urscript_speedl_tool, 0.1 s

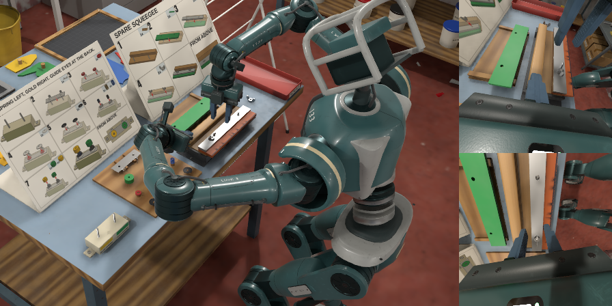R 33 1125 1323, 0 100 -1, 93 -1 -37, 34. L -61 1164 1279, 47 54 70, 83 1 -56, 0. Base. Camera 1227, 4 69 72, 100 -5 0

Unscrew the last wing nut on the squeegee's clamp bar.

speedl(in_tool([-0.136, 0.005, 0.038, -0.01, 0.02, 0.52]), a=5) # right
rq_move(177) # right
speedl(in_tool([0.000, 0.000, 0.000, 0.00, 0.00, 0.00]), a=5) # left
rq_move(255) # left
set_base([0.000, 0.000, 0.00])
